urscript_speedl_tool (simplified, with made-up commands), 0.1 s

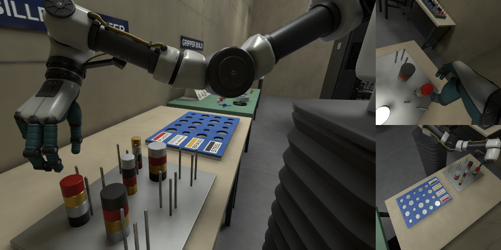R -223 179 312, 0 100 0, -5 0 -100, 46, tips 16 18 124, 23 79 125, 6 79 125, -10 40 65, -21 39 59. Base. Camera 339, 1 34 94, 100 -3 0

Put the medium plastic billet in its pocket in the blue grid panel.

speedl(in_tool([0.001, -0.008, 0.040, 0.00, 0.00, 0.00]), a=5)
rq_move(107)
set_thumb([0.000, 0.000, 0.000])
set_index([0.000, 0.000, 0.000])
set_middle([0.000, 0.000, 0.000])
set_ring([0.000, 0.000, 0.000])
set_little([0.000, 0.000, 0.000])
set_base([0.000, 0.000, 0.00])
